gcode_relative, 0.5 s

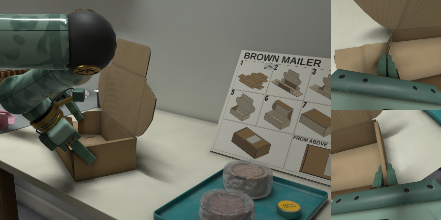R 462 -68 837, 62 -1 -79, -2 -100 0, 9. L 526 220 846, 48 -20 -85, -36 -93 2, 2. Base. Camera 220 -890 1196, 46 84 -28, 88 -47 0

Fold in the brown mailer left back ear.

T1 G91 G1 X0.0 Y0.0 Z0.0 A0.0 B0.0 C0.0 S0.0
T2 G91 G1 X-0.4 Y-2.3 Z-0.6 A0.1 B0.0 C2.2 S0.0
